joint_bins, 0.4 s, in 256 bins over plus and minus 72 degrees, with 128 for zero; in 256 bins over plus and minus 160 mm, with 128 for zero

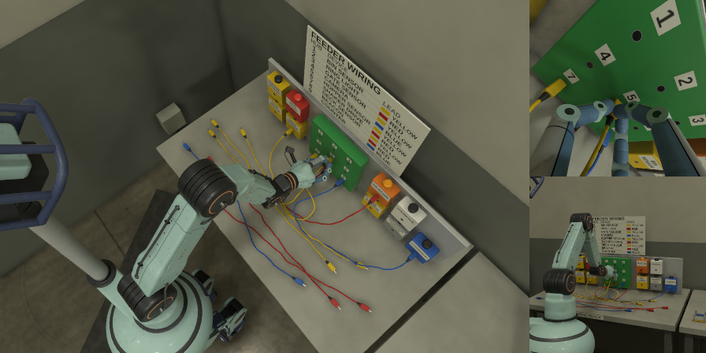R joints 8 33 118 8 -50 58, 633 -125 135, 91 -24 -32, -7 -88 47, 4, tips 0 -13 145, 2 1 140, -8 11 145. Torso joints 280. Base. Camera 96 -373 1343, 28 28 -92, 63 -78 -5

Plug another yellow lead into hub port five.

128 128 128 128 128 128 21 128 120 131 135 132 131 121 133 131 128 128 128 128
